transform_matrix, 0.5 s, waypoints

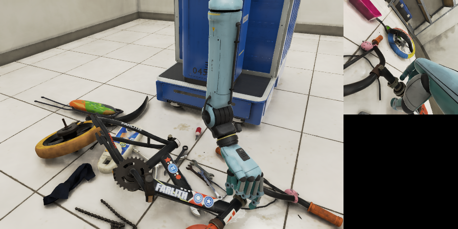R 798 315 79, 30 2 -95, 33 94 12, 37, tips 18 18 148, 18 93 149, 8 52 88, -12 48 78, -26 46 71. Camera 1316 386 695, -73 -42 -54, -49 87 -3
matrix: -0.897 0.326 0.299 0.798 0.347 0.938 0.018 0.315 -0.275 0.120 -0.954 0.079; gripper: 0.037; thumb: 0.018 0.018 0.148; index: 0.018 0.093 0.149; middle: 0.008 0.052 0.088; ring: -0.012 0.048 0.078; little: -0.026 0.046 0.071

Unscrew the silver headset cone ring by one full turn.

matrix: -0.963 0.234 0.134 0.799 0.136 0.851 -0.508 0.319 -0.232 -0.471 -0.851 0.078; thumb: 0.019 0.017 0.148; little: -0.025 0.046 0.071
